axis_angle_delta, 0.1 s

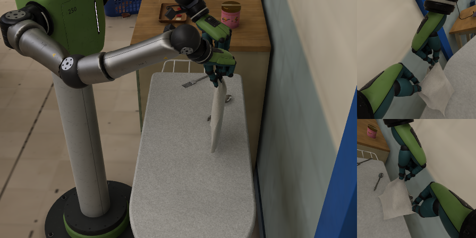R 703 -87 1197, 4 11 -99, 36 93 12, 0, tips 12 40 125, 17 52 126, 6 45 62, -10 43 56, -22 42 51. L 654 -4 1204, 14 -2 -99, -99 5 -14, 0, tips 14 -41 126, 16 -54 126, 6 -46 63, -10 -43 56, -22 -42 51. Camera 1206 -1059 1924, -43 65 -62, 84 54 -1

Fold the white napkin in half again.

right position: 0.0 -0.1 -0.1; rotation: -0.90 -0.16 -0.40 0.3; thumb: 0.6 2.0 -0.8; index: 0.4 -2.0 -0.8; middle: 0.0 -0.1 0.1; ring: 0.0 0.0 0.0; little: 0.1 -0.1 0.1
left position: 0.2 0.3 -0.2; rotation: 0.94 -0.17 0.30 0.4; thumb: 0.3 -2.3 -0.9; index: 0.4 2.3 -1.0; middle: 0.0 0.0 0.0; ring: 0.0 0.0 0.0; little: 0.0 0.0 0.0
